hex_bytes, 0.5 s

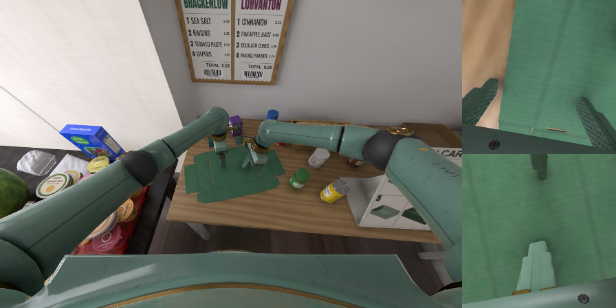R 62 569 347, -34 94 -7, -22 0 98, 0. L -47 568 403, 1 100 -3, 22 -3 -98, 100. Base. Head 0 54. Camera 589, 0 81 58, 100 0 0

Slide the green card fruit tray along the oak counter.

7EB7F0832800800800FFB8027FB82D80080080016E800800800800800
